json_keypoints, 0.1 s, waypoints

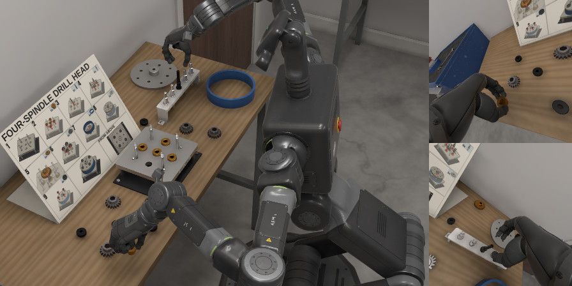R 463 -256 168, 0 0 -100, 97 -23 0, 35, tips 15 21 124, 23 72 125, 6 72 125, -10 40 66, -21 39 59. L 406 409 63, 0 0 -100, -94 -34 0, 19, tips 15 -29 124, 24 -61 126, 5 -64 126, -10 -41 57, -21 -41 52. Camera -45 1357 1391, 17 -71 -68, -97 -23 0
{"right": {"points": [462.3, -255.9, 288.0, 435.7, -249.5, 168.0, 489.5, -262.0, 168.1], "thumb": [14.6, 21.4, 124.5], "index": [23.3, 71.8, 125.0], "middle": [6.2, 71.6, 125.2], "ring": [-10.1, 40.3, 66.0], "little": [-21.0, 39.3, 59.3]}, "left": {"points": [406.2, 409.3, 183.4, 388.3, 402.8, 63.3, 424.6, 415.9, 63.4], "thumb": [15.1, -28.6, 124.3], "index": [23.9, -60.6, 125.6], "middle": [5.4, -63.9, 125.5], "ring": [-10.2, -40.7, 56.9], "little": [-21.4, -40.7, 51.9]}}

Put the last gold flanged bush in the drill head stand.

{"right": {"points": [462.7, -256.3, 287.7, 436.2, -249.8, 167.7, 489.7, -262.3, 167.8], "thumb": [14.9, 21.6, 124.5], "index": [23.3, 71.9, 125.0], "middle": [7.1, 70.6, 125.2], "ring": [-10.1, 40.3, 65.8], "little": [-20.8, 39.3, 59.3]}, "left": {"points": [411.6, 382.3, 235.1, 399.3, 378.1, 115.2, 421.8, 386.2, 115.0], "thumb": [17.1, -50.1, 117.6], "index": [21.9, -50.2, 122.0], "middle": [5.8, -53.3, 121.5], "ring": [-10.3, -41.8, 56.2], "little": [-21.2, -41.2, 51.4]}}
